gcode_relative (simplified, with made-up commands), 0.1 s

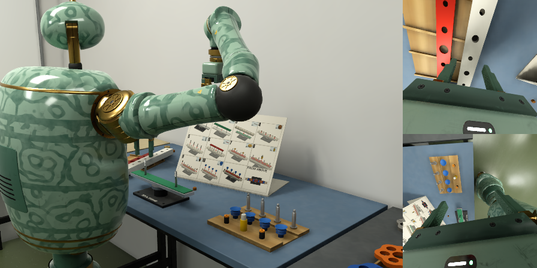R 288 -338 388, 0 0 -100, -99 -17 0, 110. L 551 402 69, 0 1 -100, 34 -94 -1, 60. Base. Camera -510 -1134 586, 66 72 -23, 74 -67 -1

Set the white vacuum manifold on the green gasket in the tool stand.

T2 G91 G1 X1.7 Y0.8 Z-2.7
